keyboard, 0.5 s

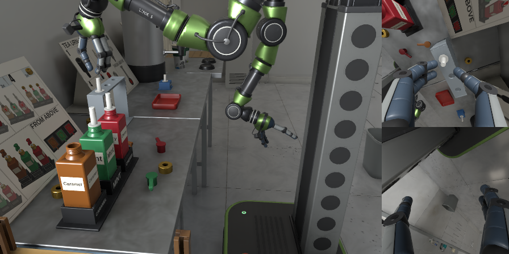R 372 613 1225, 66 75 7, -63 50 60, 126, tips 0 -75 146, 12 74 147, -12 74 147. L -281 208 906, 0 100 0, -82 0 58, 30, tips 0 24 145, 12 -23 146, -12 -23 146. Base. Camera 1217, -1 41 91, 100 2 0

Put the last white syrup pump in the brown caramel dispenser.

L> f33
